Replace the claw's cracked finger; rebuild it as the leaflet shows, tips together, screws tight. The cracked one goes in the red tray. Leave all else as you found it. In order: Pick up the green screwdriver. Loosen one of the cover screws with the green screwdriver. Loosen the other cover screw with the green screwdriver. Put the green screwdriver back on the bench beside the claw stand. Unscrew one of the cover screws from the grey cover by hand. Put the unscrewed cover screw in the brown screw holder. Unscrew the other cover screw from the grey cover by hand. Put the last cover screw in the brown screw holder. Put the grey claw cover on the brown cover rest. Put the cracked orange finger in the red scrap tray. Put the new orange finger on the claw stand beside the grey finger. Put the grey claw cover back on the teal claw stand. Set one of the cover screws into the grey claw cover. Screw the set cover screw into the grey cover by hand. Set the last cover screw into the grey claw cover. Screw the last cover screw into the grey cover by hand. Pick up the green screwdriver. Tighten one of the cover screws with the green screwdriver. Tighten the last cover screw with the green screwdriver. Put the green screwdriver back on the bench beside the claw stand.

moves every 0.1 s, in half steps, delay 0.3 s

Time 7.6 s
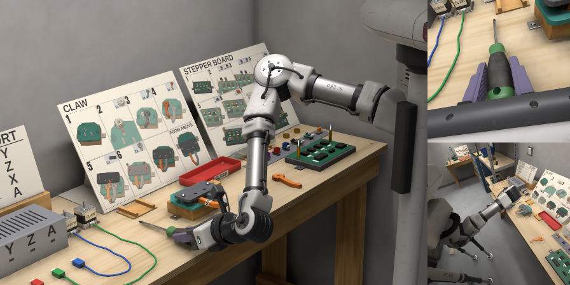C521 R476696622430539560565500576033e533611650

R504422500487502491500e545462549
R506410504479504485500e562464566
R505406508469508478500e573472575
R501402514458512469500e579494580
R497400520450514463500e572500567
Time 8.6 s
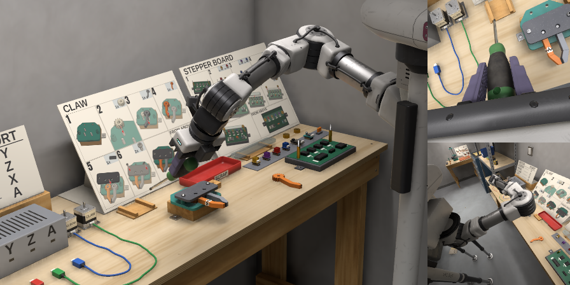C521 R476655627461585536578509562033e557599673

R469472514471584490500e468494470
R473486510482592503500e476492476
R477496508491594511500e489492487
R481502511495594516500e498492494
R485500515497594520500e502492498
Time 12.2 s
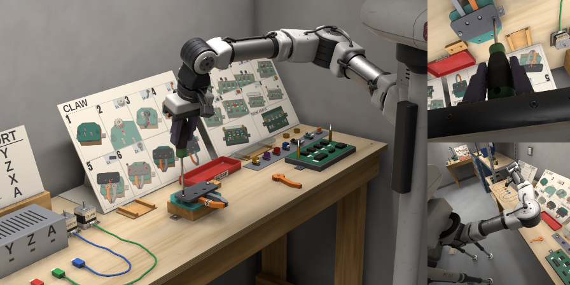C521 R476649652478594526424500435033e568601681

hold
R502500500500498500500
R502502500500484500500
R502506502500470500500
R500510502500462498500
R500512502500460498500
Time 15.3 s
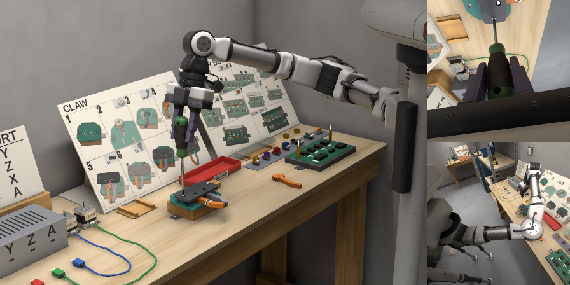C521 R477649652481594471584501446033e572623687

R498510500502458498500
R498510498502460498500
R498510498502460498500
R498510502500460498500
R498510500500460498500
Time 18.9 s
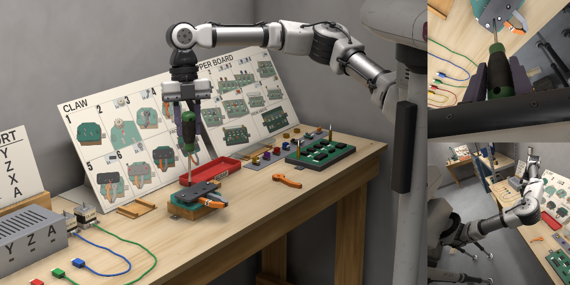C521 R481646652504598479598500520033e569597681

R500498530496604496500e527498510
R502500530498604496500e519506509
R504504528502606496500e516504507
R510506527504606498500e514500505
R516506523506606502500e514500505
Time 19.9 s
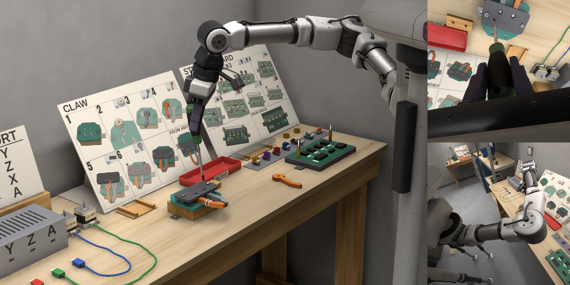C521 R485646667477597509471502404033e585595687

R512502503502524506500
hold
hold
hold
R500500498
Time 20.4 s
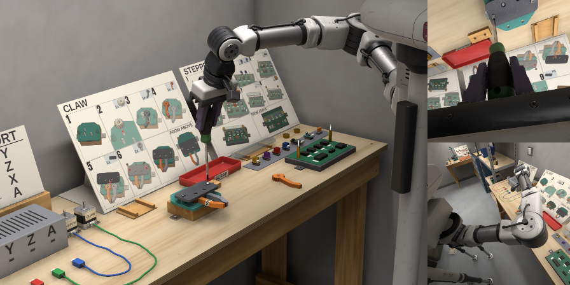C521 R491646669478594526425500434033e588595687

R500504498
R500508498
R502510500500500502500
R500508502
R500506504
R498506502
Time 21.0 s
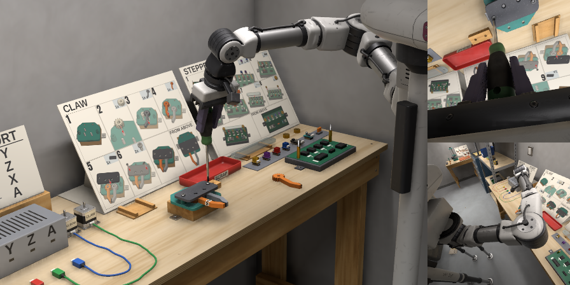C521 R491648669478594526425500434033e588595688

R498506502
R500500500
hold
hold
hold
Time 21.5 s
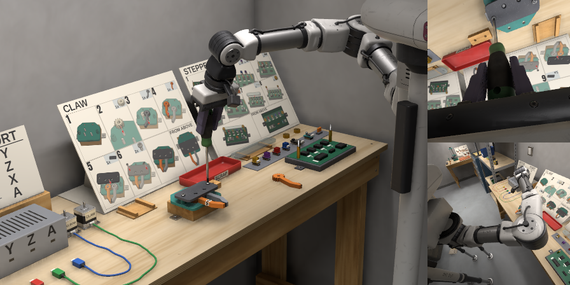C521 R491649669477594525425499434033e589596688

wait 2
R500500498502498500500
R500502498502484500500
R500506500500468500500
R500508500500462500500
R500508502500460500500
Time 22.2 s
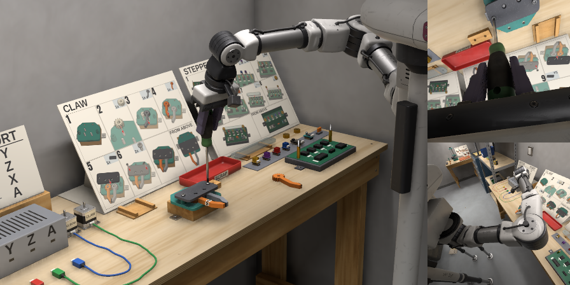C521 R491649669476594526426500433033e589596688

R496508502500458498500
R496510502500458498500
R500510500500460500500
R502508500500460502500
R500508500500460500500
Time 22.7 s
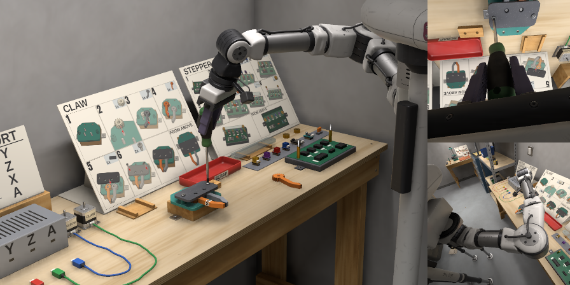C521 R491649669469594516454500411033e593601691

R496508504498460498500
R496510504498460498500
R500508500500460500500
R502508500500460502500
R500508500500458500500
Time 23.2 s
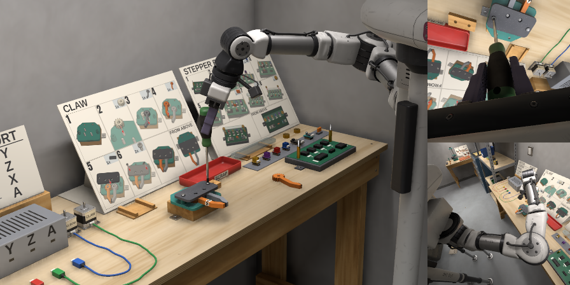C521 R491649669466594503489499401033e597608693

R498510502500458498500
R498510502500460498500
R500508502500460500500
R500510502500460500500
R500510498502460500500
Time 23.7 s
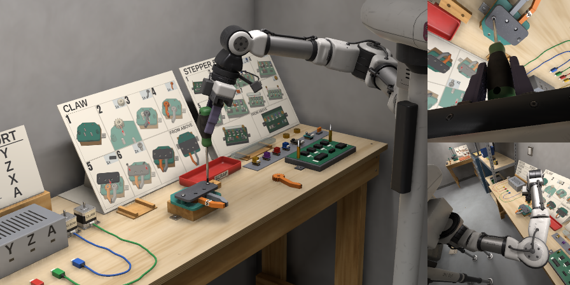C521 R491649669467594490527499404033e597614694

R500508498502460500500
R498510502500460498500
R498510502500460498500
R500508498502460500500
R500508498502458500500
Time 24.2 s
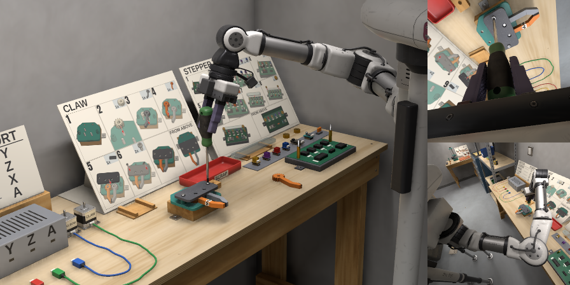C521 R491649669472594479560500420033e594619694

R500510502500458500500
R500510502500460500500
R500508502500460500500
R498508498502460498500
R498508498502460498500
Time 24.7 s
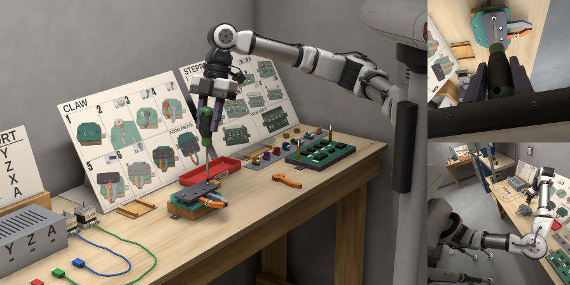C521 R491649669482594470585500447033e588622693

R500510502500460500500
R500510500500460500500
R500510500500460500500
R500508498502460500500
R500508500500460500500
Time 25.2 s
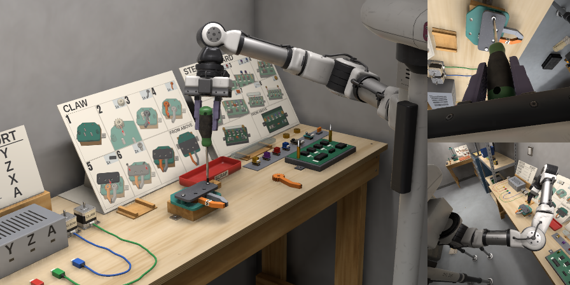C521 R491649669492594466598500478033e581623691

R498510500500458498500
R498510500500458498500
R500508500500460500500
R500508500500460500500
R500508500500460500500
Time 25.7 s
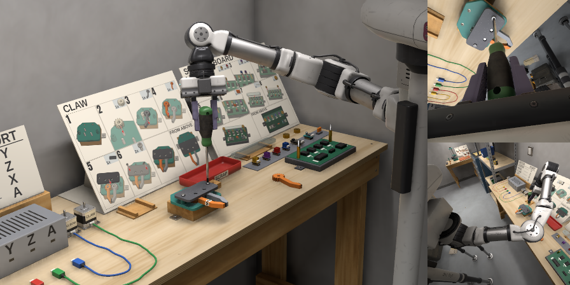C521 R491649669507594466598500519033e574623688

R500510500500460500500
R500510500500460500500
R500508498502458500500
R500508498502458500500
R500510500500460500500
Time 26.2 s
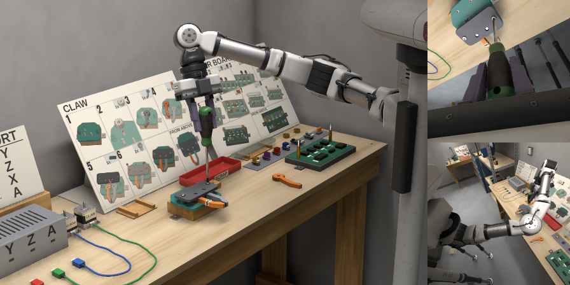C521 R491649669518594470585500553033e567621685

R500510500500460500500
R498510500500460498500
R498510500500460498500
R500510500500462500500
R500510500500476500500
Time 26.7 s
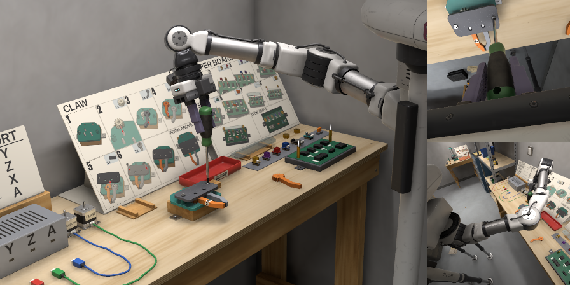C521 R492649669528594479559500580033e564614682

hold
R500510500500498500500
hold
R498500500
R498494500e502482496
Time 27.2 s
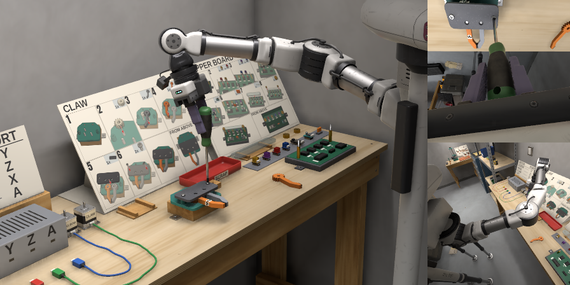C521 R491649669532594486541500591033e561609680

R498484494502502504500e506462496
R492476473509506513500e520454499
R485474455514512523500e526456504
R475478432522518536500e532460506
R468484414529522546500e532472508
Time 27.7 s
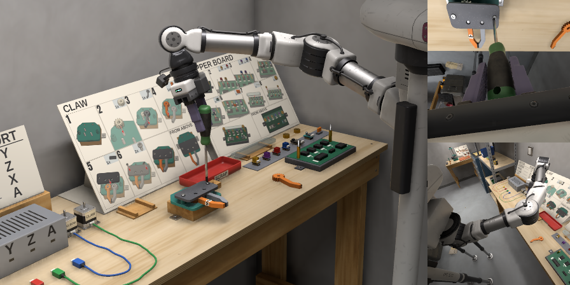C521 R491647668530595487542500591033e562605679

R472502404534522554500
R480524406536518559500e524486508
R490552417538512559500e508502505
R493570427540506555500e482526501
R492582435541504553500e459532489
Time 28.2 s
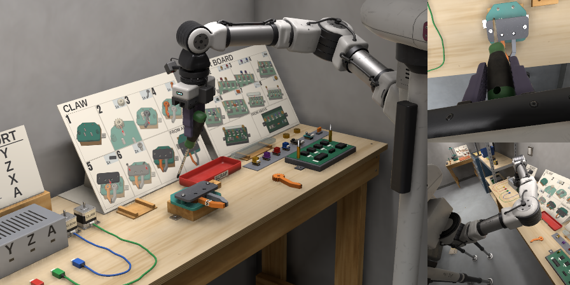C521 R485644650496600507556496583033e570596680

R488584441539504551500
R483586449537504551500
R481588459535502548500
R480586469529500540500e410546434
R480582477524502532500e420550434
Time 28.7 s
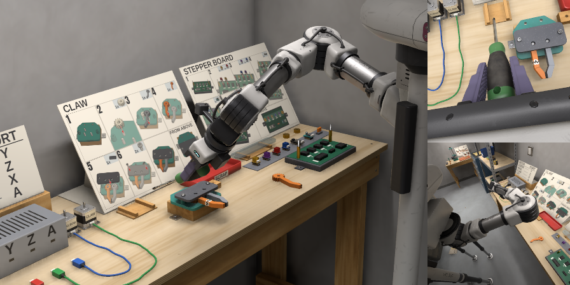C521 R481664629448572545563497577033e563600678

R485574485516502523500
R493570491511500515500
R496556498506500506500
R498540500
R498520500
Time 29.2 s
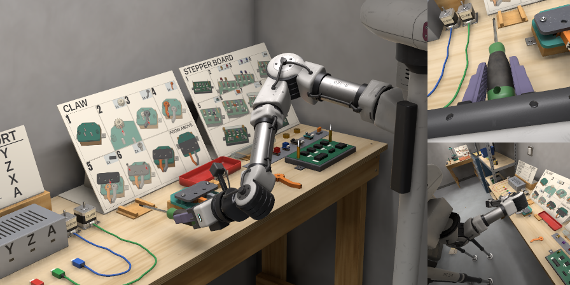C521 R477685623431543558564500577033e541613662

R500508500
hold
hold
R500502502
R498510500502502502500
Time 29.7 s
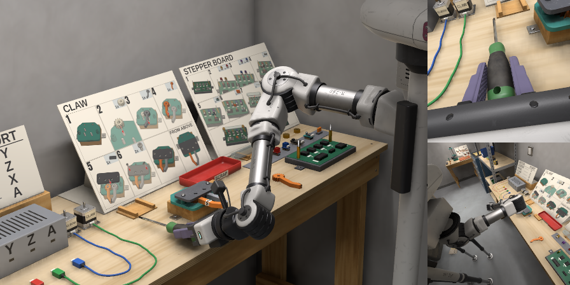C521 R476694622430539559564500577033e538621660

R498514500
R498510500500500502517
R500504500500500500500
hold
R500500500
hold
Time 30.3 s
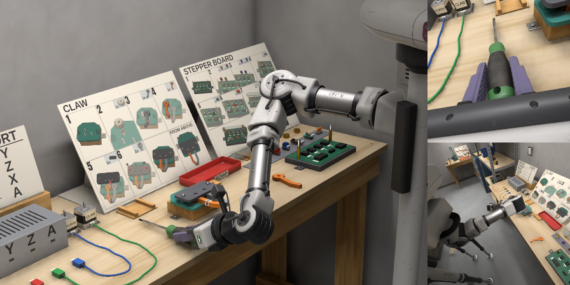C521 R476696622430538560565500576033e538623659

hold
hold
hold
R500480500
R500458500e507468509
R502436500498500502500e511454509
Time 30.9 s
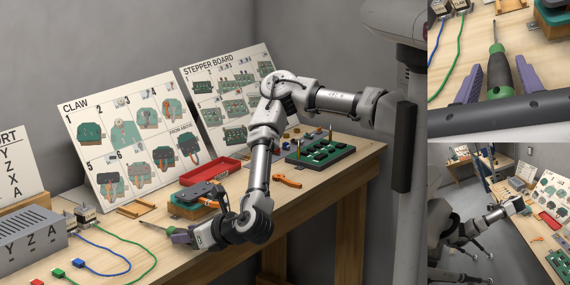C521 R476696622430538560565500576050e538623659

R502426502494504504500e517452515
R499436508473514512500
R499456514450526523500
R499480520432536533500
R498496524421546539472
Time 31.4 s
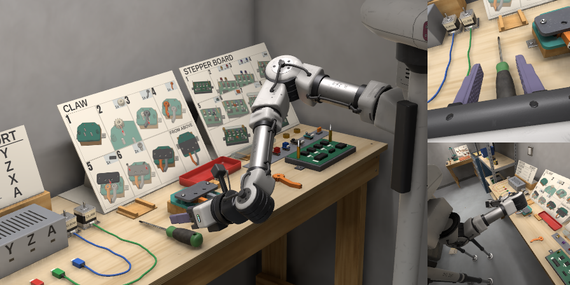C521 R476682623430540560567505575050e540614661

R498502524419552539500e551582548
R498502524421556537500e546586533
R498500524423560535500e541588521
R498500524426564533500
R501502522428568531500
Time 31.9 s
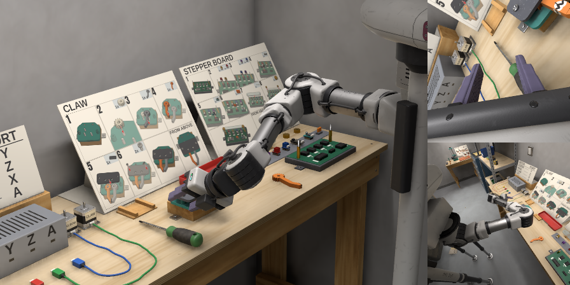C521 R476678627437555554576558528050e553628675

R501502522430570527500
R500502524434574526500
R500502524436576524500e511564479
R501502522438580522500e504516496
R501500520441584520500e501468516
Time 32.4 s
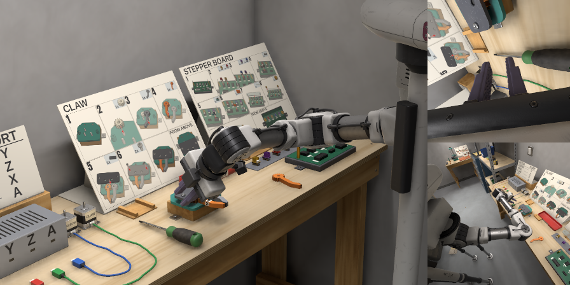C521 R476678634450575543539564434022e562653676

R501498520445586518500e502444526
R501498520447588514500e502436526
R501500520449590511500e503442522
R501498522451592509500e503460514
R501498522456594505500e499470508
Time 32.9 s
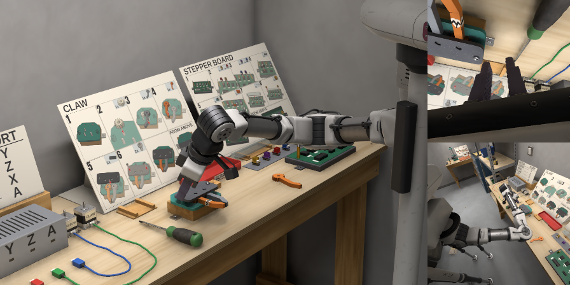C521 R476679640464588532464518409022e563654677

R501498520460596503500e498472506
R501498518464598500500e496474504
R501498520466598498500e498474504
R501498520468598494500e498470504
R503498522472598492500e492478499
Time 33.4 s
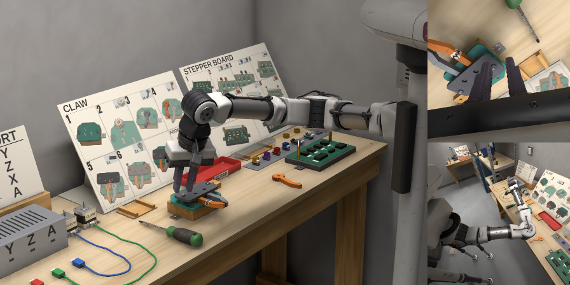C521 R476678645480596518406486470022e563643680

R503500520479592489500e492496495
R501508516485580489500e489510491
R499518508490550493500e494516494
R500524504496522498500e500514498
R500518502
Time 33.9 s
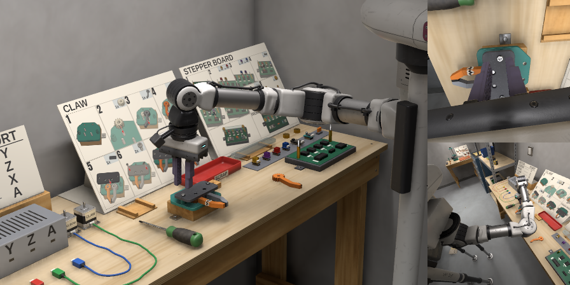C521 R477678651497600503418496557022e562638680

hold
hold
hold
R500500500500504500500
R500502500500512498500
R500504498500516498500
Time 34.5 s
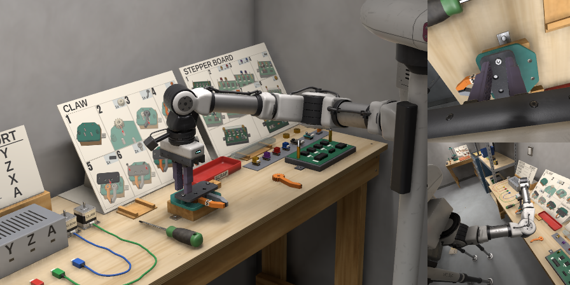C521 R477682652499600500428499570022e561640680

R498506498500520500500
R498508500500516500500
R500508500498508500500
R500508500
R500506500500502500500
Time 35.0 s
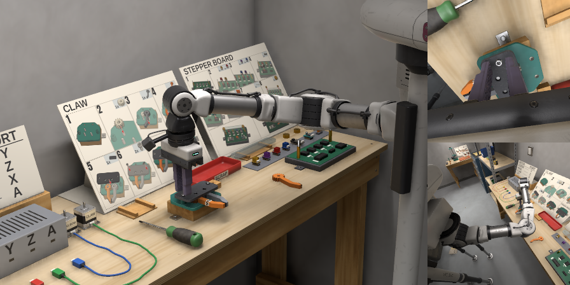C521 R476683652500600500438500579022e561641679

R500506500
R500506500
R500506500
R500504500
R500506500
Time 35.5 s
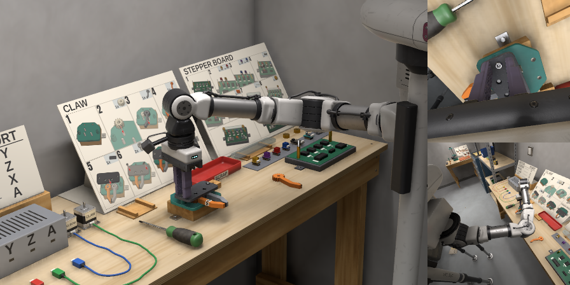C521 R476685652500600500440500580022e561643679

R500500500
hold
hold
hold
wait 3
R500498500500500500478
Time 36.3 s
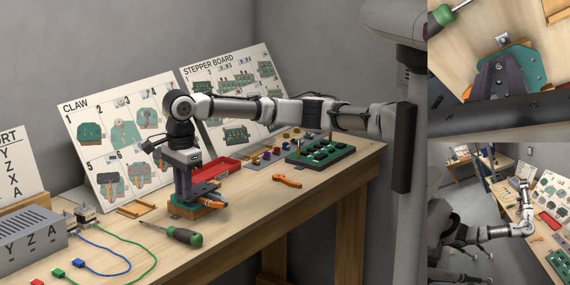C521 R476685652500600500440500580022e561643679

hold
hold
hold
hold
hold
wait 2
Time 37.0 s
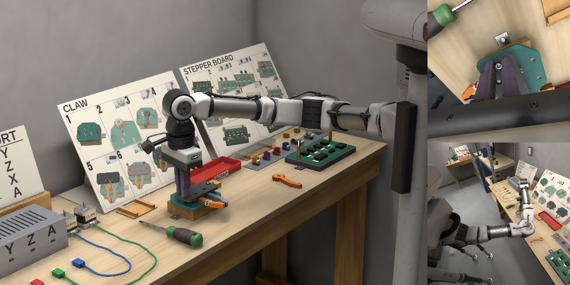C521 R476685652500600500440500580010e561643679

R500500500500450500500
R500500500500400500500e502486504
R500500500500380500500
R500500500500380500500e502484504
R500500500500380500500
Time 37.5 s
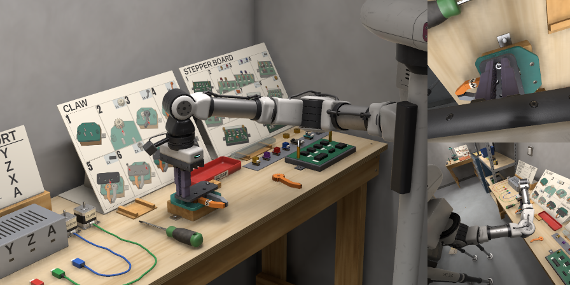C521 R476685652500600500422500563009e561643679

R500500500500380500500e502484504
R500500500500378500500
R502500500500378500500e504486504
R500500500500380500500
R500500500500380500500e502488502
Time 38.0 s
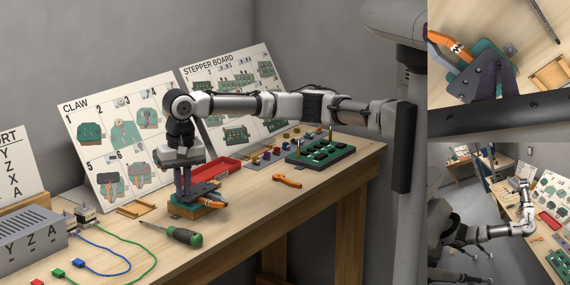C521 R476685652500600500409500458009e561639680

R500500500500378500500
R502500500500378500500e500488502
R502500500500380500500
R502500500500380500500e500486502
R500500500500378500500
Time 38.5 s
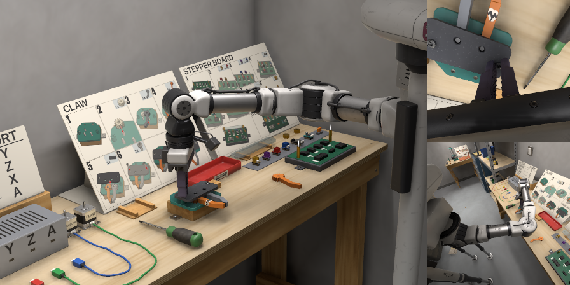C521 R476685652500600500499500400009e561636680

R500500500500378500500
R500500500500380500500e504492502
R500500500500380502500
R500500500500380502500e502490502
R500500500502378500500
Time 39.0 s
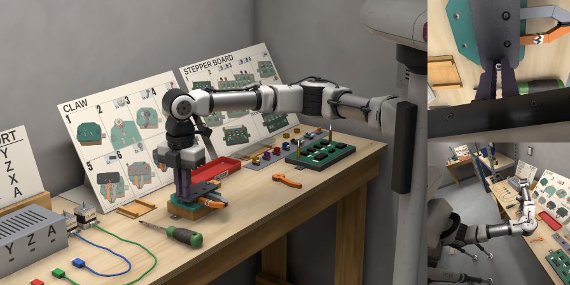C521 R476685652500600500584500447009e561633681

R500500500502378500500
R500500500500380500500e504494502
R500500500500380500500
R500500500500380500500e504492502
R500500500500378500500
